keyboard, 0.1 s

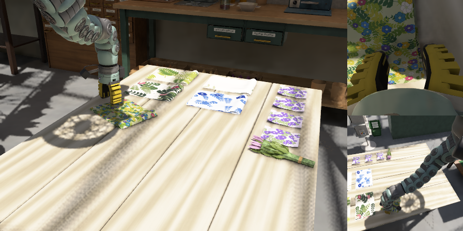R -217 480 1122, -2 100 1, -66 -2 75, 47. Camera 513, 1 44 90, 100 -2 0

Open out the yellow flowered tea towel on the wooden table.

> f2 x1
